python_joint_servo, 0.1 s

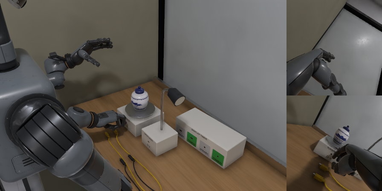R joints 27 4 -85 94 -32 -91 96, 400 166 49, 36 7 -93, 93 -3 36, 15, tips 20 53 118, 27 85 125, 6 85 124, -12 33 68. L joints -41 40 11 139 1 14 105, 432 279 356, 58 -81 -5, -71 -48 -51, 96, tips 17 13 122, 29 -106 123, 6 -107 125, -18 -107 121. Torso joints 660. Base. Camera 13 -675 766, 46 72 -52, 83 -55 -2
right.servo_j([0.471, 0.071, -1.485, 1.638, -0.558, -1.580, 1.669])
right.gripper.move(0.015)
right.move_thumb(0.020, 0.053, 0.118)
right.move_index(0.027, 0.085, 0.125)
right.move_middle(0.006, 0.085, 0.124)
right.move_ring(-0.012, 0.033, 0.068)
left.servo_j([-0.708, 0.702, 0.188, 2.423, 0.023, 0.250, 1.827])
left.gripper.move(0.096)
left.move_thumb(0.017, 0.013, 0.122)
left.move_index(0.029, -0.106, 0.123)
left.move_middle(0.006, -0.107, 0.125)
left.move_ring(-0.018, -0.107, 0.121)
torso.move(0.660)
base.move(0.000, 0.000, 0.000)

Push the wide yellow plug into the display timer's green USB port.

right.servo_j([0.468, 0.040, -1.498, 1.578, -0.561, -1.564, 1.688])
right.gripper.move(0.016)
right.move_index(0.027, 0.085, 0.124)
left.servo_j([-0.708, 0.704, 0.189, 2.424, 0.023, 0.249, 1.828])
left.move_index(0.029, -0.106, 0.124)
base.move(0.000, 0.000, -0.001)
